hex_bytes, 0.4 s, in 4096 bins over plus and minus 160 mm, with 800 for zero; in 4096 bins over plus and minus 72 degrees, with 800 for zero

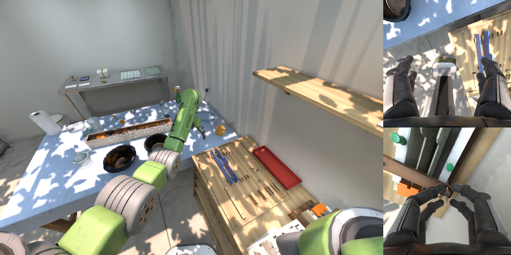R 788 696 -14, -1 100 0, 61 0 79, 12, tips 19 -12 147, 18 16 146, -18 13 147, -18 -15 146. L -1 556 520, 0 100 0, 100 0 6, 126, tips 18 74 147, 18 -74 147, -18 -74 147, -18 74 147. Base. Camera 850, 0 68 73, 100 0 0

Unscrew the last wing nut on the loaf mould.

8037FF7FB8018007EBF8A8008147F98007D58008007E17F380081C800800800800800800800000800800800800800800800800800800800800800800800
